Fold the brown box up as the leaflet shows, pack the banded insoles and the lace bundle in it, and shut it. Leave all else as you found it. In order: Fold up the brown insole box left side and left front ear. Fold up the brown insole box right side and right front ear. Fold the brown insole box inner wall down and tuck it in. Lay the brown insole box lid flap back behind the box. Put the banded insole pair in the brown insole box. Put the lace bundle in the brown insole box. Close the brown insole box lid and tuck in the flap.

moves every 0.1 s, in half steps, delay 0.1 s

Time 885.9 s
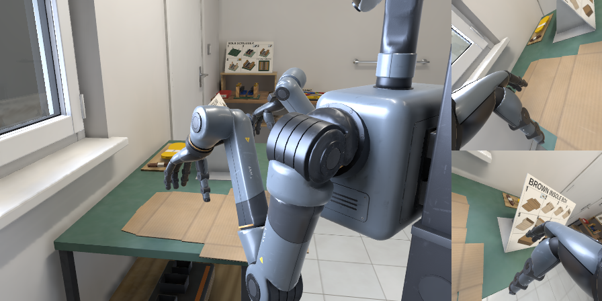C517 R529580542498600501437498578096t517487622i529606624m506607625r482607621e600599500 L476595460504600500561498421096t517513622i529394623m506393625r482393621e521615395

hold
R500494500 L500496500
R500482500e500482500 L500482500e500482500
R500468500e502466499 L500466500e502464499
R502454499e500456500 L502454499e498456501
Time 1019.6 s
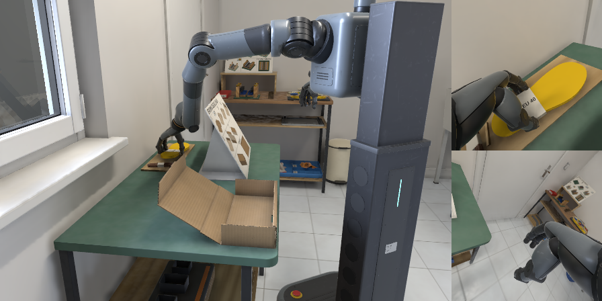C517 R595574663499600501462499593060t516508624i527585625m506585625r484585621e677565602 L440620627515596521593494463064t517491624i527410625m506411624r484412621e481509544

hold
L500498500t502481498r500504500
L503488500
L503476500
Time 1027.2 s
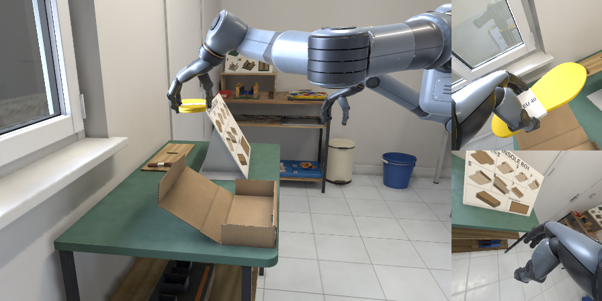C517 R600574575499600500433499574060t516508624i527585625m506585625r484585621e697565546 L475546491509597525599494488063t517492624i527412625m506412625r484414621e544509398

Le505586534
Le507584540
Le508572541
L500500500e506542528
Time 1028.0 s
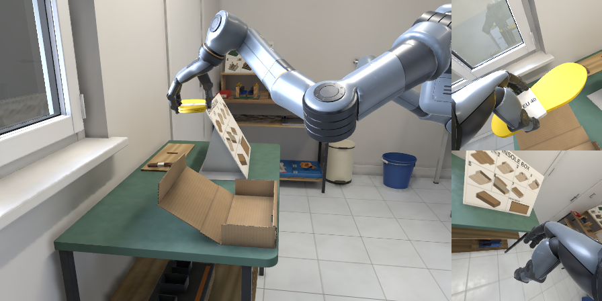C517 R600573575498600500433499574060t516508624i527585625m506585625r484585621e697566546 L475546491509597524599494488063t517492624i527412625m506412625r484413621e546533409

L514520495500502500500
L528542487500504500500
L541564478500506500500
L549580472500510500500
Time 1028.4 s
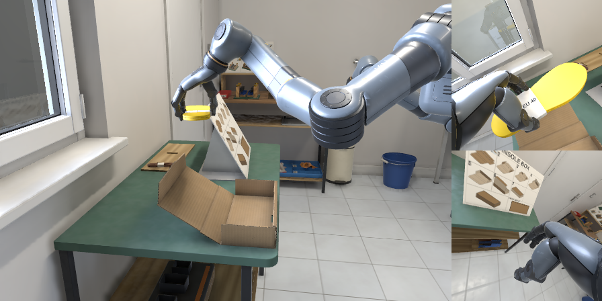C517 R600574575499600500433499574060t516508624i527585625m506585625r484585621e697566546 L481554489509597524599494485063t517492624i527412625m506412625r484413621e551538403

L552584470500510500500
L554582468500508500500
L555580467500508500500
L557580466502510499500
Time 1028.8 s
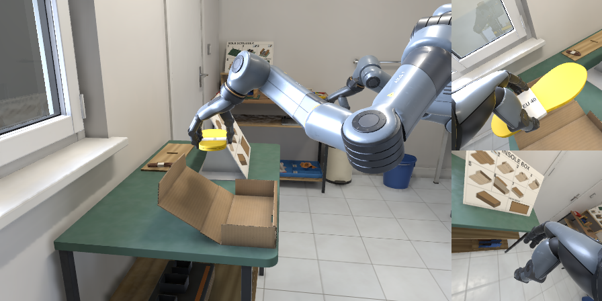C517 R600574575499600500433499574060t516508624i527585625m506585625r484585621e697566546 L493573482511597523597494478063t517492624i527412625m506412625r484413621e565545393

L557580469500510497500
L555580470499510498500e562508463
L550584474500508500500e561508468
L546588479e556512479
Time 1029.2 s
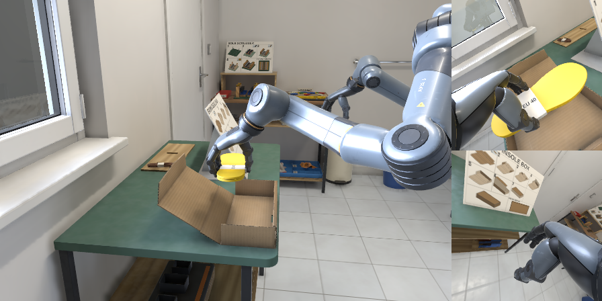C517 R600573575498600500433499574060t516508624i527585625m506585625r484585621e697566546 L505591475513597523596494471063t517492624i527412625m506412625r484413621e579548384

L539592486500502500500e547520493
L529588496e538524505
L517582500
L510572500
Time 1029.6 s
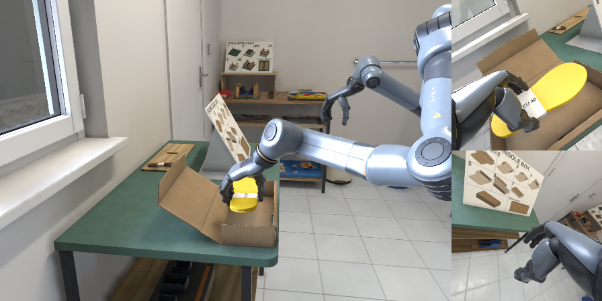C517 R600573575498600500433499574060t516508624i527585625m506585625r484585621e697566546 L511610473513597522595494470063t517492624i527412625m506412625r484413621e588552385

L507558503
L504544502
L500530500
L499518498
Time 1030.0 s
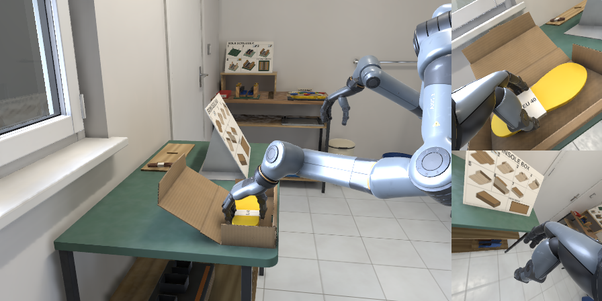C517 R600574575499600500433499574060t516508624i527585625m506585625r484585621e697566546 L512621474513597522595494470063t517492624i527412625m506412625r484413621e590556387

L499508498
hold
hold
hold
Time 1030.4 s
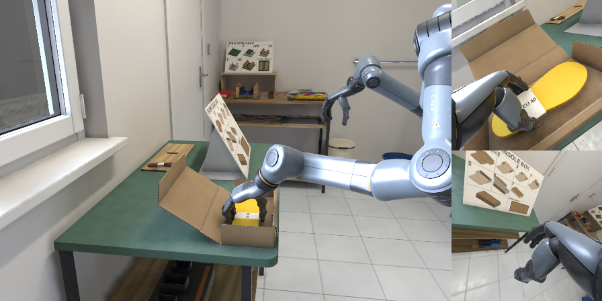C517 R600574575498600500433499574060t516508624i527585625m506585625r484585621e697566546 L512621474513597522595495470063t517492624i527412625m506412625r484413621e590556388

Lt501490500i500505500m500503500r500502500
Lt500499500i500500501m500501500r500499500
Lt500501500i500499500m500499500
Lt500501500i500498500m500498500r500498500
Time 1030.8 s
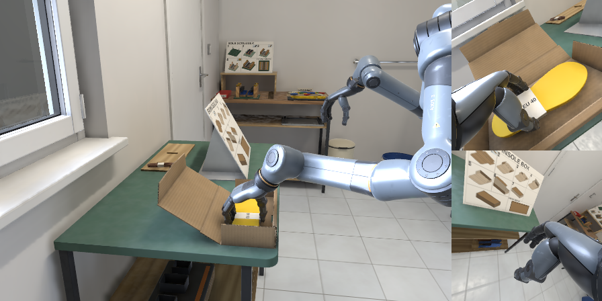C517 R600574575498600500433499574060t516508624i527585625m506585625r484585621e697566546 L512621474512597522595495470066t517494624i527411626m506412625r484413621e590556388

Lt500501500i500498500m500497500r500497500
Lt500502500i500497500m500497500r500496500
Lt500508500i501494500m500494500r499492500
Li500496500r499491500
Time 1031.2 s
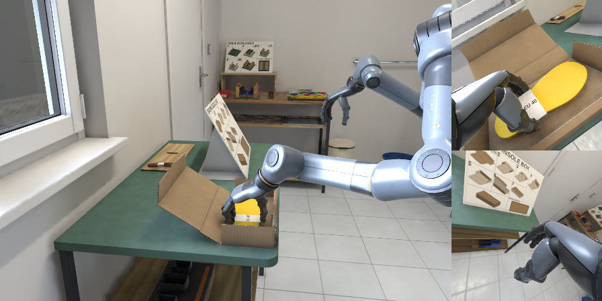C517 R600573575498600500433499574060t516508624i527585625m506585625r484585621e697566546 L512622474512597522595495470070t517495624i528408625m506409625r484412621e590556388

Lt500505500i500498500m500497500r499490500
Lr499492500
L498494501
L499476498
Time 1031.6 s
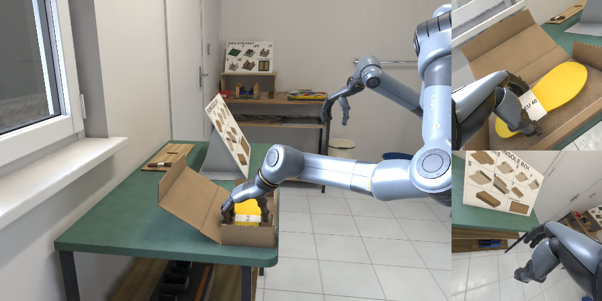C517 R600574575498600500433499574060t516508624i527585625m506585625r484585621e697566546 L512621474513597522595494470080t517502624i528405625m506405625r483401621e590556388

L498450497r500501500
L499432498500502500500r500504500
L498426504498506501500
L497432510497510502500r500503500e469470485
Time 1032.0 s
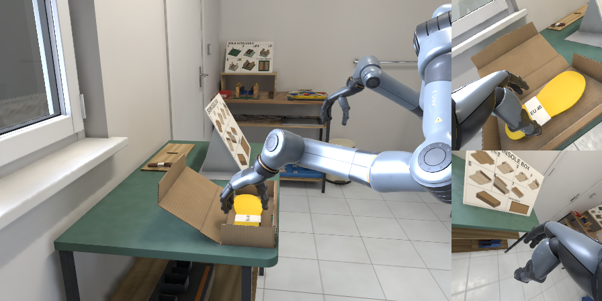C517 R600573575498600500433499574060t516508624i527585625m506585625r484585621e697566546 L512608474512597522595495468080t517502624i528405625m506405625r483404621e588552384

L491442514494514505500t500495500i500503500m500505500r500504500
L485448521492522506500t500490500i499508499m500511500r501509500
L482454526490526507500t500489500i499509499m500512500r501512500
L483456527490528510500t500489500i499509500m500512500r501512500
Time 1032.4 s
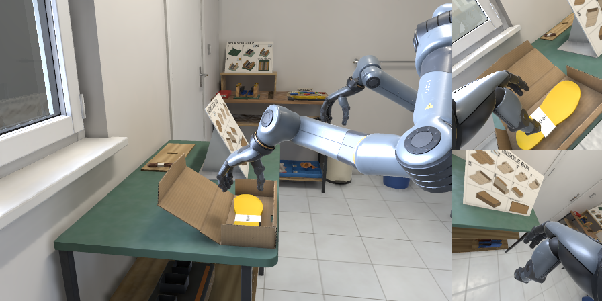C517 R600574575499600500433499574060t516508624i527585625m506585625r484585621e697565546 L509596478511598514589497455064t517493624i527412625m506414625r484412621e578546383

L484458529490530510500t500490500i499511500m500505500r501512500
L483458532490530510500t500492500i500505500m500505500r500505500
L482460533490528510500t500498500i500504500m500504500r500505500
L483458532490528510500t500498500i500503500r500502500
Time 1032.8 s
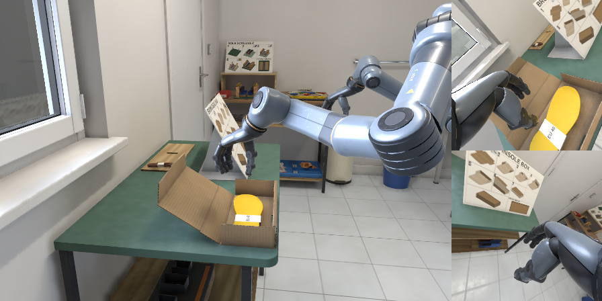C517 R600574575498600500433499574060t516508624i527585625m506585625r484585621e697565546 L505587484505600504577499436047t517484624i527420625m506422625r485422621e567539386

L484458529490530510500m500501500
L483460527490530510500t501491499i499507499m500502499
L485464523489526508500t500498500i500502500
L490470520492520506500m500501500
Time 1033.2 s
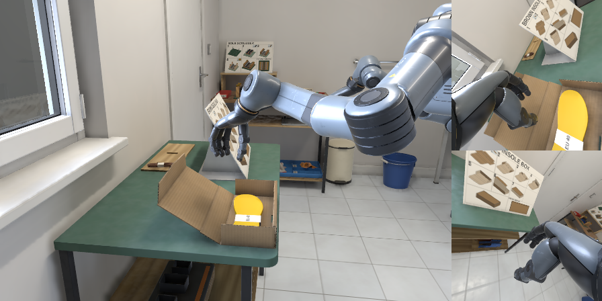C517 R600574575499600500433499574060t516508624i527585625m506585625r484585621e697565546 L501578490498600495561498421038t517479623i526426624m506424624r485424621e558532389

L495480514496514505500t500503500i500498500
L497490507t500502500
hold
hold
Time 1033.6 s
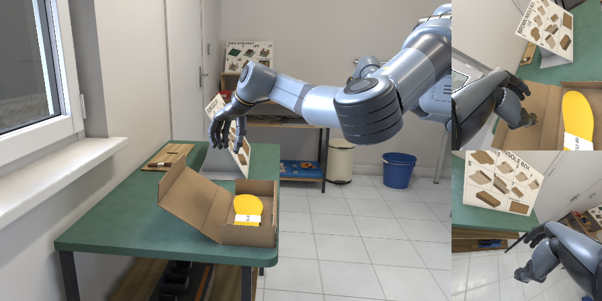C517 R600574575499600500433499574060t516508624i527585625m506585625r484585621e697565546 L500576492495600493556497417041t517482624i526424624m506424625r485424621e556530391

hold
B503500500
B511500500
B523500500
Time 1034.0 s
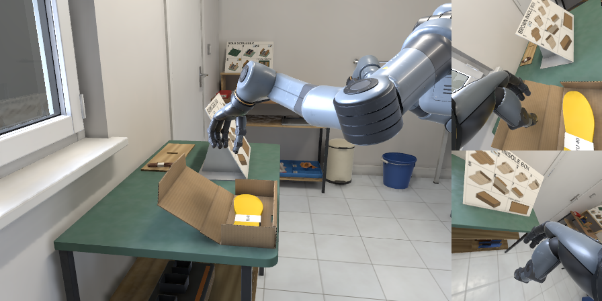C517 R598573576498600501433498574060t516508624i527585625m506585625r484585621e696565548 L499575492495600494556498417041t517482624i526424624m506424625r485424621e554530392

B535500499
B545500499
B553500499
B559500499
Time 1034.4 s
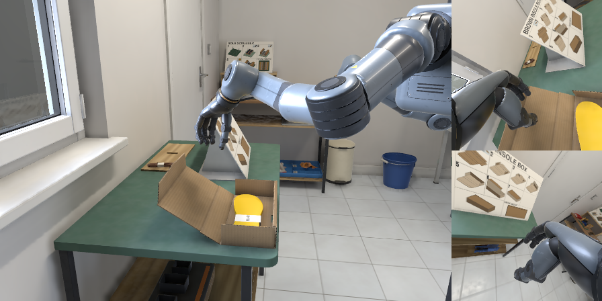C517 R585574590498600500433499574060t516508624i527585625m506585625r484585621e683565562 L486576506495600494557498418041t517482624i526424624m506424625r485424621e542530405

B562500500
B563500501
B562500501
B558500501
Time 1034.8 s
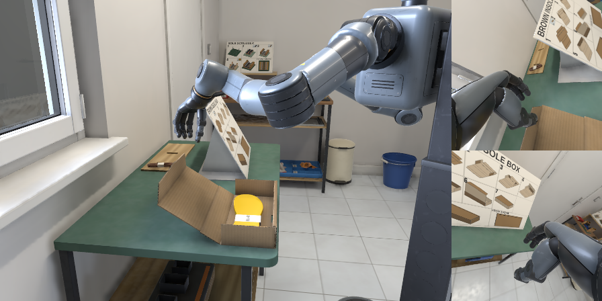C517 R566574610499600500432499574060t516508624i527585625m506585625r484585621e664565582 L467576526495600494557497418041t517482624i526424624m506424625r485424621e523530425

B552500502
B544500502
B534500501
B522500500
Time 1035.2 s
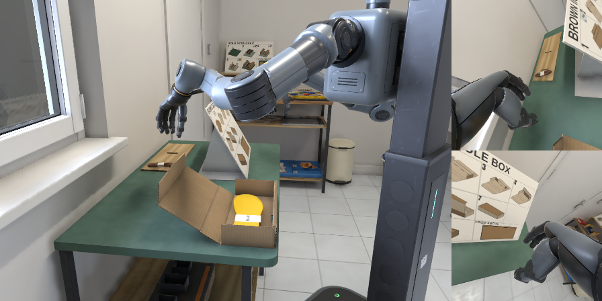C517 R551574625499600500432499573060t516508624i527585625m506585625r484585621e650565597 L453576540495600493557497418041t517482624i526424624m506424625r485424621e510530439

B510500500
hold
hold
hold
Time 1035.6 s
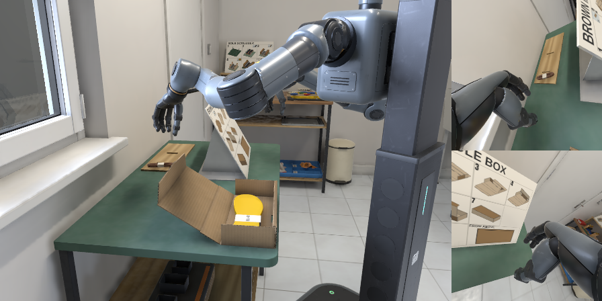C517 R550574627499600500432499574060t516508624i527585625m506585625r484585621e648565599 L452576542495600494557497418041t517482624i526424624m506424625r485424621e508530442

hold
hold
hold
hold
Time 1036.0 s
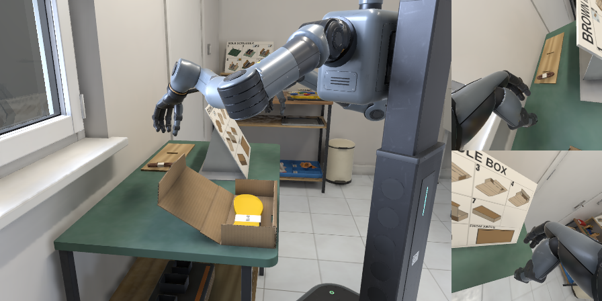C517 R550574626499600500432499573060t516508624i527585625m506585625r484585621e648565598 L451576542495600494557497418041t517482624i526424624m506424625r485424621e508530441

L493504517500508500500t500499500i500501500m500501500r500501500
L482512540500516500500
L469520559500524497500
L463524571500530497500
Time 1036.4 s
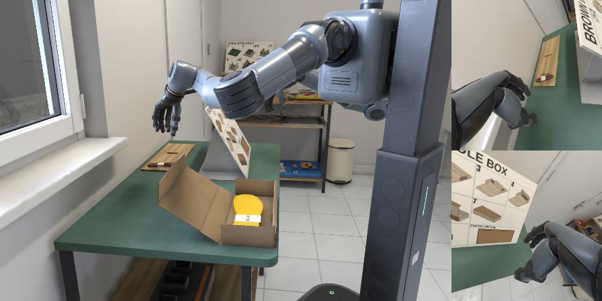C517 R550573626498600500432499573060t516508624i527585625m506585625r484585621e648565598 L449578547495600494550497413040t517481624i526425624m506425625r485424621e505531445

L461522575502534499500
L461520575503534498500
L464524573503532498500
L468530572502528499500
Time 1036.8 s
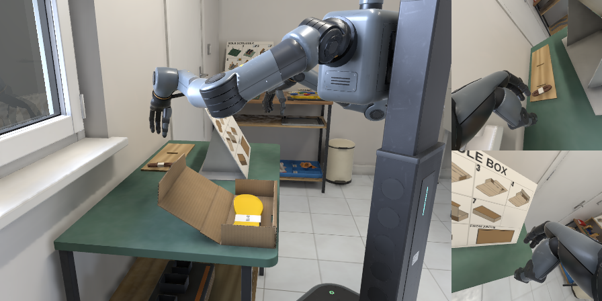C517 R550573626499600500432499573060t516508624i527585625m506585625r484585621e648565598 L441583564496600496527497404040t517481624i526425624m506425625r485425621e497533461

L473540572502524499500
L476550569503520500500
L483560565501516502500
L488564555501512502500
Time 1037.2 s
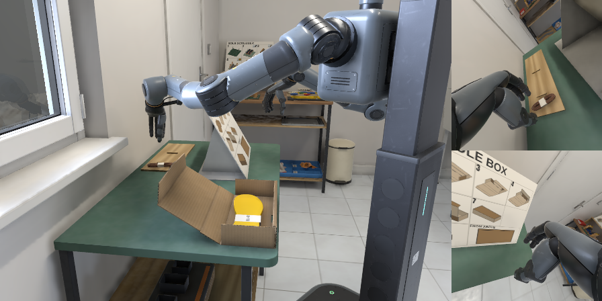C517 R550574626499600500432499573060t516508624i527585625m506585625r484585621e648565598 L435594581497600497508497400040t517481624i526425624m506425625r485425621e493537486

L493558545501508502500
L495544531501504502500
L497524517500502500500
hold
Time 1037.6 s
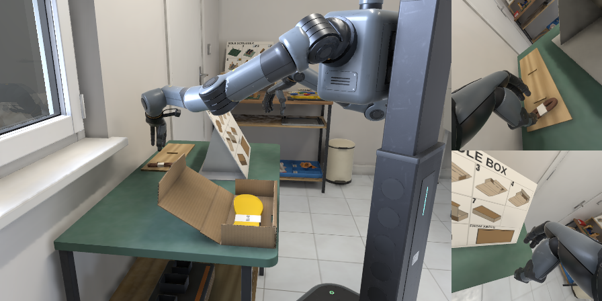C517 R550574626499600500432499573060t516508624i527585625m506585625r484585621e648565598 L434604589497600497503497400040t517481624i526425624m506425625r485425621e494538498

hold
hold
L500522500r500501500
L498546501500498500500t500499500i500501500m500501500
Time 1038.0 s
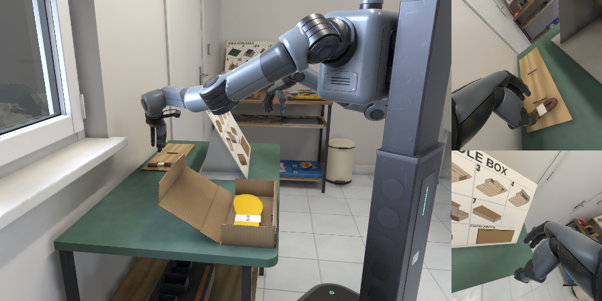C517 R550573626498600500432499573060t516508624i527585625m506585625r484585621e648565598 L434606589496600497504497400040t517481624i526425624m506425625r485425621e495539499

L500564503
L499568506501498502500
L500556503
L499536498
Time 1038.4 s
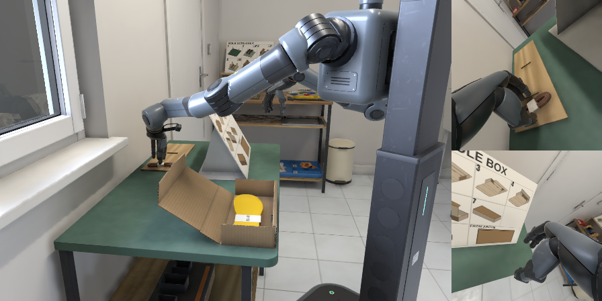C517 R550574626499600500432499573060t516508624i527585625m506585625r484585621e648565598 L434619590496600498505498400038t517480624i526426624m506426625r485425621e498541506

L500518497
hold
L500502500
Lt500497500i500501501m500503500r500503500
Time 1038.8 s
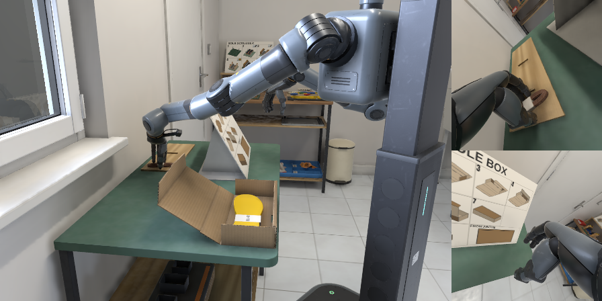C517 R550573626498600500432499573060t516508624i527585625m506585625r484585621e648565598 L433622589496600498505498400038t517480624i526427624m506426625r485425621e499541508

Lt500492500i499507500m500509500r501508500
Lt500491500i499508500r501509500
Lt500495499i500503499m500502499
Lt500491498i500504499m500501499r500504500
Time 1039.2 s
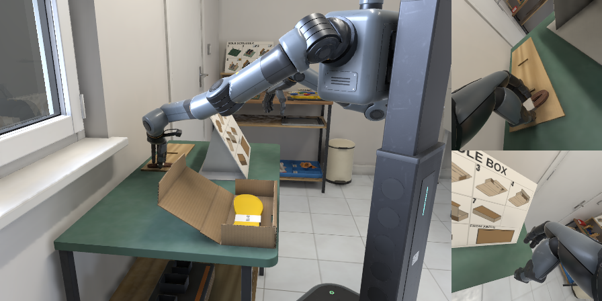C517 R550574626498600500432499573060t516508624i527585625m506585625r484585621e648565598 L433622589496600498505498400027t517476624i525432625m506432625r486434621e499541508

Lt501487496i500505498m500502498
Lt501488497
Lt501488497i499507499m500504499r500503499
hold
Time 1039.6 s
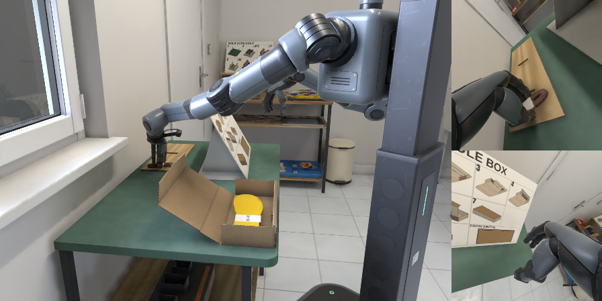C517 R550574626499600500432499573060t516508624i527585625m506585625r484585621e648565598 L433622589496600498505498400026t517474623i526431624m506432624r486434621e499541508

L502494499
L500482497
L501464494500498500500
L502446489
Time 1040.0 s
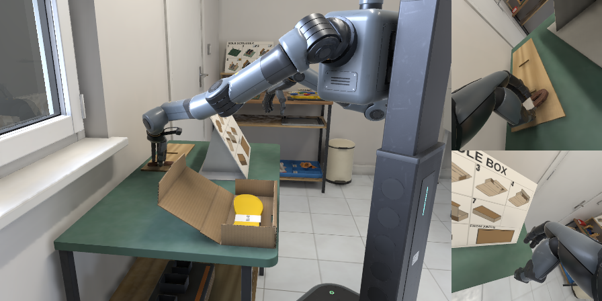C517 R550574626499600500432499573060t516508624i527585625m506585625r484585621e648565598 L433619589496600498505498400026t517474623i525432625m506432624r486434621e498541506

L505432479500496500500
L507422465500492500500
L509418454499492498500
L510416446499490498500e489476417
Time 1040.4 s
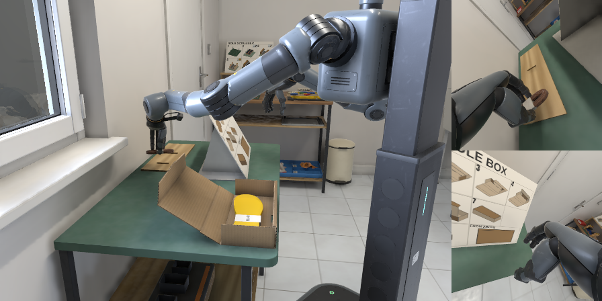C517 R550574626499600500432499573060t516508624i527585625m506585625r484585621e648565598 L435601582496600497510498401025t517474623i525432625m506432624r486434621e495540487

L513418443500488500500e492472414
L519426442500484497500
L523440439500478497500
L526452437499474498500
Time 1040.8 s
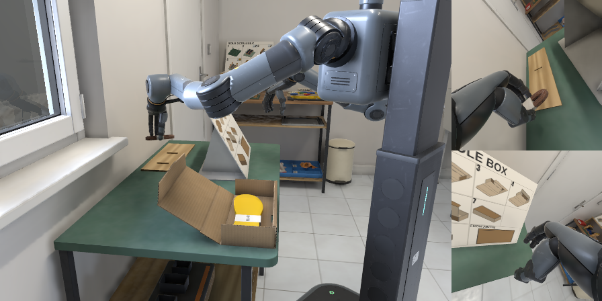C517 R550574626499600500432499573060t516508624i527585625m506585625r484585621e648565599 L439585569496600497523498403025t517474623i525432625m506432624r486434621e495535469

L531462431499470498500
L535468425500466500500
L537472421500466500500
L535472423499464498500
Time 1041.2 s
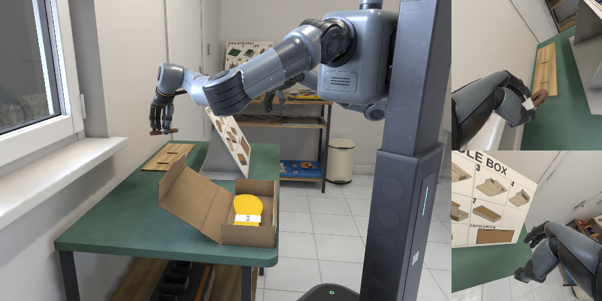C517 R550574626499600500432499573060t516508624i527585625m506585625r484585621e648565599 L445578555496600496543498410025t517474623i525432625m506432624r486434621e499531455

L531476431499466498500t500489497
L525484445499474498500
L516492464499484498500
L505496484499492498500
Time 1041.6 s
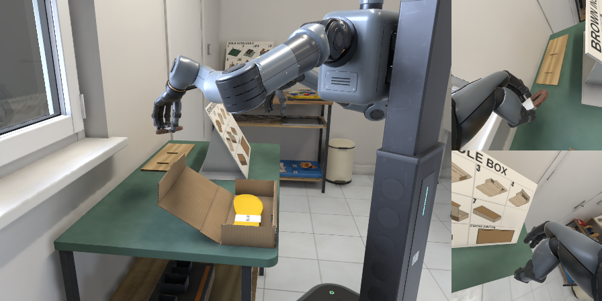C517 R550573626498600500432499573060t516508624i527585625m506585625r484585621e648565599 L451573541498600496562498421026t517474623i525432625m506432624r486434621e507527441

hold
hold
hold
hold
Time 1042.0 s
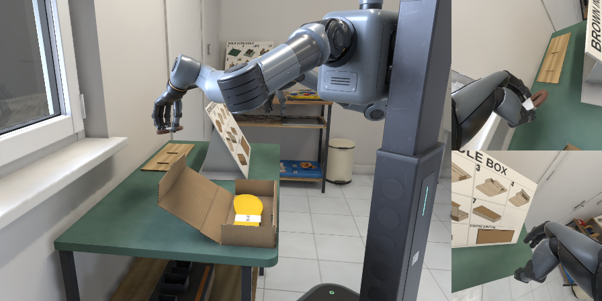C517 R550574626499600500432499573060t516508624i527585625m506585625r484585621e648565598 L451573540498600495563497423026t517474623i525432625m506432624r486434621e508526440

B497500500
B489500500
B478500500
B467500500
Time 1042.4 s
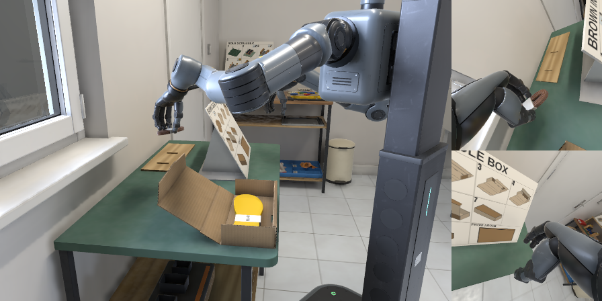C517 R552574625499600500432499574060t516508624i527585625m506585625r484585621e649565597 L453574538499600495563497423026t517474623i525432625m506432624r486434621e509526438

B457500500
L505496494501500502500 B449500500
B443500500
B438500500
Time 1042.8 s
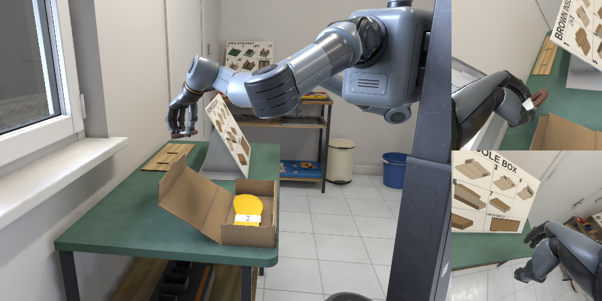C517 R566574610499600500432499574060t516508624i527585625m506585625r484585621e662565584 L467573523498600495563497422026t517474623i525432625m506432624r486434621e521526425

B436500500
B436500500
B438500500
B442500500
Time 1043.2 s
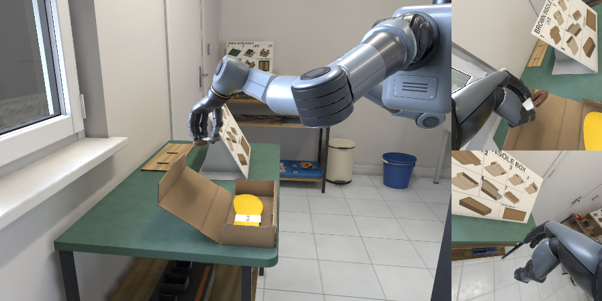C517 R585573589498600500432499574060t516508624i527585625m506585625r484585621e681565564 L487573502498600495563498422026t517474623i525432625m506432624r486434621e540526405

B449500500
B457500500
B467500500
B478500500
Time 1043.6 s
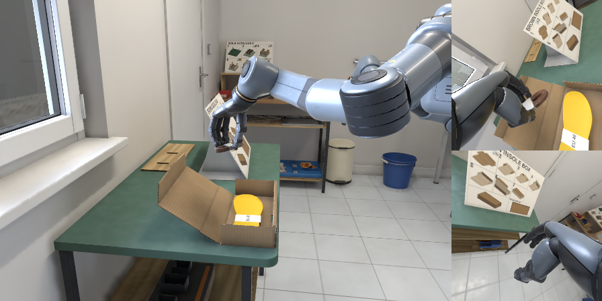C517 R601573572498600501432498574060t516508624i527585625m506585625r484585621e699566544 L503573486498600496563498422026t517474623i525432625m506432624r486434621e558526386

B490500500
hold
hold
hold
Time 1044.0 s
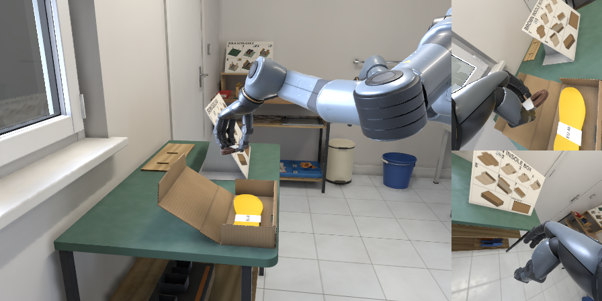C517 R602574571499600500432499574060t516508624i527585625m506585625r484585621e701565543 L504573484498600495563498422026t517474623i525432625m506432624r486434621e560526384

L502498499
hold
hold
hold
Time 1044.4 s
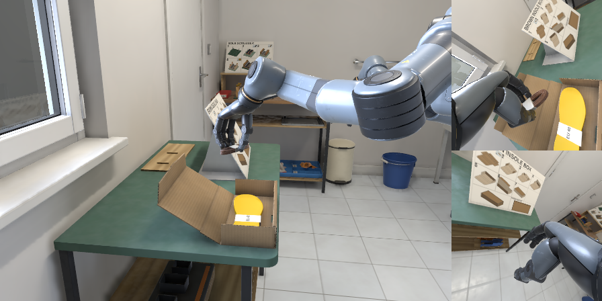C517 R603573570498600500432499574060t516508624i527585625m506585625r484585621e701565543 L504573484498600495563498422026t517474623i525432625m506432624r486434621e560526384

hold
L501500502
L502498503 B500500502
R499500498 B500500503
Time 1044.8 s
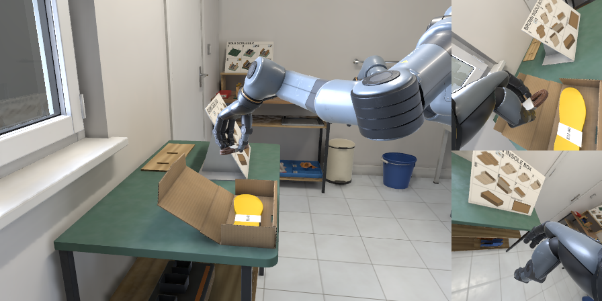C517 R603573571499600500432499574060t516508624i527585625m506585625r484585621e701565543 L504573485498600495563498422026t517474623i525432625m506432624r486434621e560527384

R496500498 L501500504500502500500 B500500505
R496500498500498500500 L500502507 B500500506
R495500496 L500500507 B500500508
R495500496 L501498509500502500500 B500500509
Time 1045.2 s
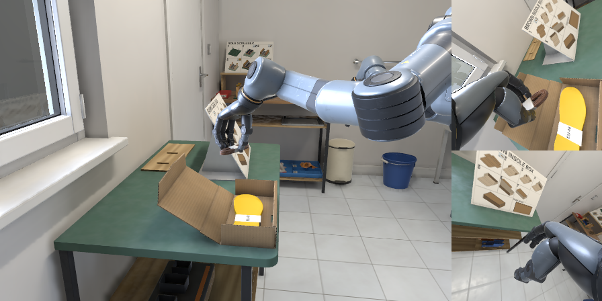C517 R600574569499600500430499572060t516508624i527585625m506585625r484585621e699566543 L504573483498600495564497423026t517474623i525432625m506432624r486434621e560527383

R495500496500498500500 L502500513 B500500510
R496500498 L503500518500504500500 B500500511
R496500498 L504500522 B500500512
R496498498 L505500524500504500500 B500500513
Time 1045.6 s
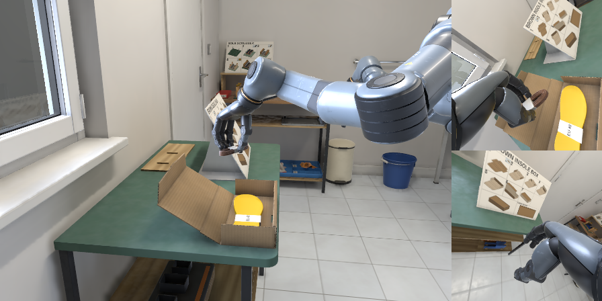C517 R596574567499600500428499569060t516508624i527585625m506585625r484585621e696565544 L503573482498600495564497423026t517474623i525432625m506432624r486434621e561527382

R496498498 L505498524500504500500 B500500514
R496500498500498500500 L506500525500506500500 B500500516
R496500498 L507500530500506500500 B500500517
R496500498 L505500534502506499500 B500500517
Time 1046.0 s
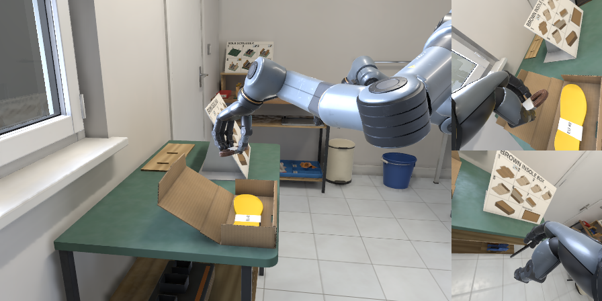C517 R589574562499600500424499565060t516508624i527585625m506585625r484585621e690565546 L503573480498600495565497424026t517474623i525432625m506432624r486434621e562529381

R498500497 L504500536503506500500 B500500518
R499500498 L505498538501506502500 B500500519
R496500498500498500500 L507498537500506500500 B500500520
L507500540500508500500 B500500520
